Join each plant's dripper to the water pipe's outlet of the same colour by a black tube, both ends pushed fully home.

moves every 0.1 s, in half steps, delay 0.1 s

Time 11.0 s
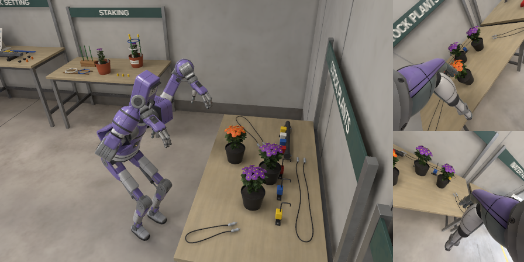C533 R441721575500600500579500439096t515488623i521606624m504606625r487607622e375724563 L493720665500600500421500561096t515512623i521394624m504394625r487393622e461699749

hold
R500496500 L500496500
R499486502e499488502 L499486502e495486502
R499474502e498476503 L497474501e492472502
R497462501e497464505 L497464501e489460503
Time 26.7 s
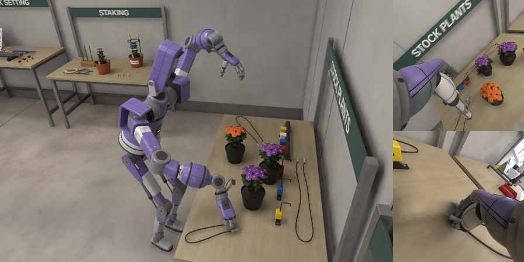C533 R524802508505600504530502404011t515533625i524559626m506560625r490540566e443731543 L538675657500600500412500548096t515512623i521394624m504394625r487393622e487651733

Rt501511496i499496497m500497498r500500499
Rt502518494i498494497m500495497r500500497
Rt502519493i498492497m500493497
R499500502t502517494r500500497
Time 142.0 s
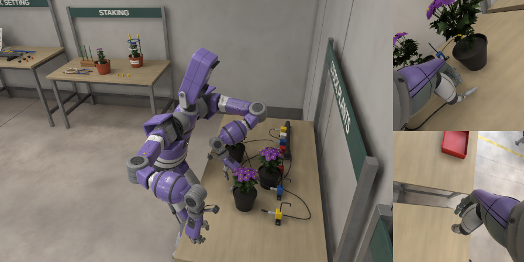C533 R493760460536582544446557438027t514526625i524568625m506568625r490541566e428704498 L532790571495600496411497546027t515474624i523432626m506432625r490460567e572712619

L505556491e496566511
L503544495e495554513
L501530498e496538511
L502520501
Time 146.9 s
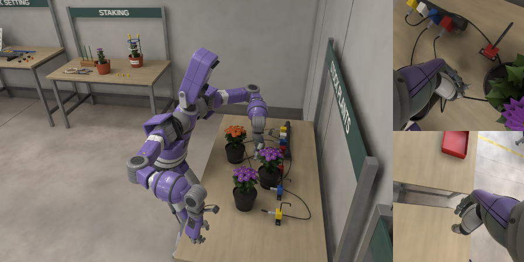C533 R493760460536582544446557438027t514526625i524568625m506568625r490541566e428704498 L573781605469579447461439431009t516466625i524444626m506441625r490457556e572718687

L549522502489466508500
L546520496489466508500
L546520492489466508500
L542524487490470506500
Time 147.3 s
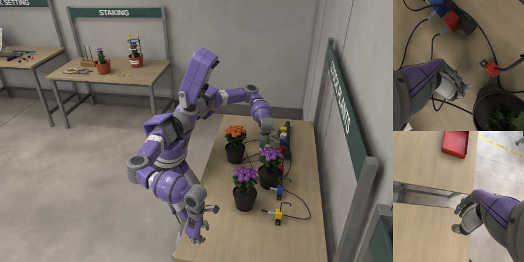C533 R493760460536582544446557438027t514526625i524568625m506568625r490541566e428704498 L584786604480573434482431429009t516466625i524444626m506441625r490457556e571720689

L532530484494478503500
L523534483497488501500
L515532486
L510528487
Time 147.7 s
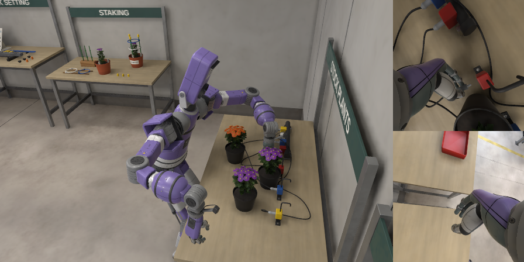C533 R493760460536582544446557438027t514526625i524568625m506568625r490541566e428704498 L590792601485570430491429430009t516466625i524444626m506441625r490457556e572722686

L505516491
hold
hold
hold
L505496498497496496500
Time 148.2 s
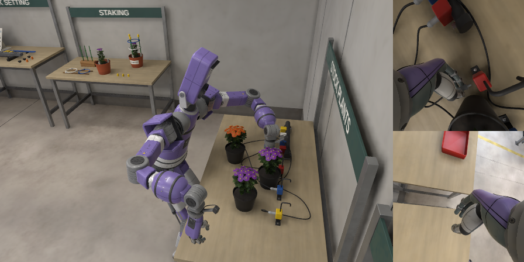C533 R493760460536582544446557438027t514526625i524568625m506568625r490541566e428704498 L591794600486570430491429430009t516466625i524444626m506441625r490457556e573724684

L512494495498494495500
L512496495
L512498495498498499500
L512498495e503494495
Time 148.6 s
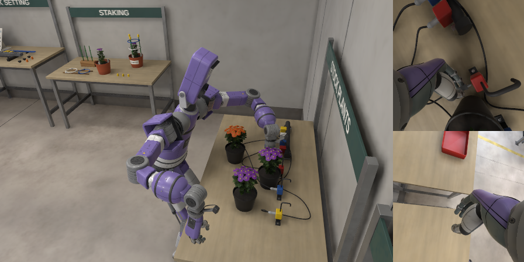C533 R493760460536582544446557438027t514526625i524568625m506568625r490541566e428704498 L593794599489570430491429430009t516466625i524444626m506441625r490457556e573724684

L511500497500500500500
hold
hold
hold
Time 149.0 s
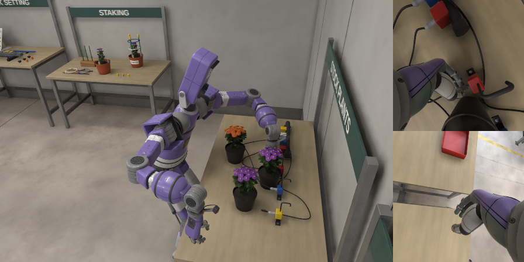C533 R493760460536582544446557438027t514526625i524568625m506568625r490541566e428704498 L594794598489570429491428431009t516466625i524444626m506441625r490457556e573723683

L506498497t504473489i497514495m499511495r500500501
L509498496t505462480i495520491m499516491
L514498496t506462480i495521491m499517491
L515498494t506462479i494522490m499518490r500500499
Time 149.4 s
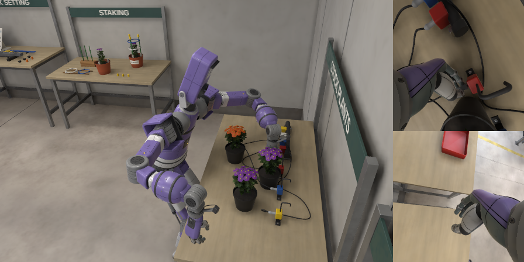C533 R493760460536582544446557438027t514526625i524568625m506568625r490541566e428704498 L595794598489570429491429431007t515465624i526444626m507441625r490457557e573723682

L517496494t506462480i494522490
L516498495
L515498494
L514498496
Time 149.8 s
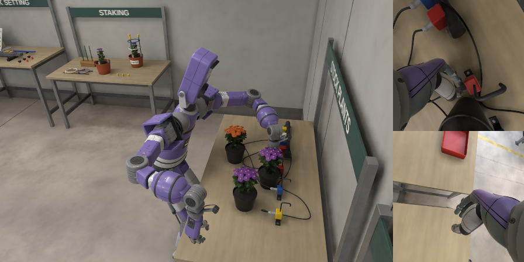C533 R493760460536582544446557438027t514526625i524568625m506568625r490541566e428704498 L597793598489570430491429430007t511464624i523443626m500442624r490457556e574723681

L514498496
L515498494
hold
hold
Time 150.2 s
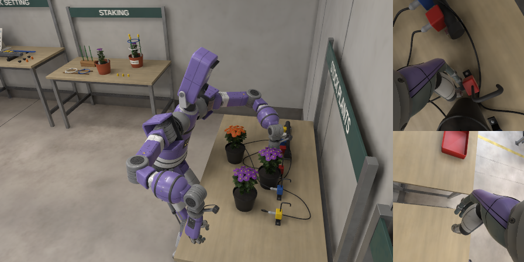C533 R493760460536582544446557438027t514526625i524568625m506568625r490541566e428704498 L598794597489570430491429430007t511464624i524444626m500442624r490457556e574724681

L503500499t508471487i497518492m505515492
L503498499t503490497i499506498m502505498
Lt499500500i499499500m499500500
L507494499t498501500i498498500m498499500
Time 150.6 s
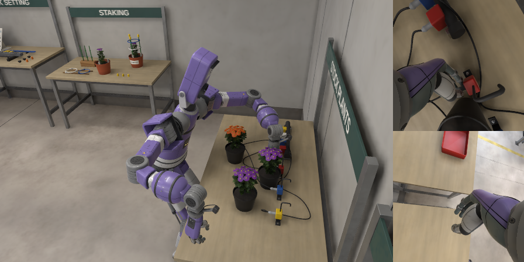C533 R493760460536582544446557438027t514526625i524568625m506568625r490541566e428704498 L597794598489570429491429431008t512466624i526443626m502441625r490457556e574724681

L501484514t500501500i499498500m499498500
L497468530t501502499i499498499m499498499
L491446545503504499500t502505500i499493500m500494500r500501503
L487430552504508500500t502507500i500491499m502492500r500501505
